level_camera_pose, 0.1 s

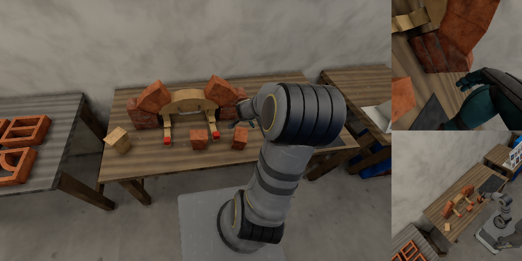R 242 594 487, 49 87 4, -6 -1 100, 80, tips 13 -7 104, 18 85 105, 3 85 105. Base. Head -8 55. Camera 772, 0 82 57, 100 0 0
R560648372549587504494499600080t500500500i500500500m500500500 B500500500 E500500

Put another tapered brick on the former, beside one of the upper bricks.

R561649371553585502496500600080
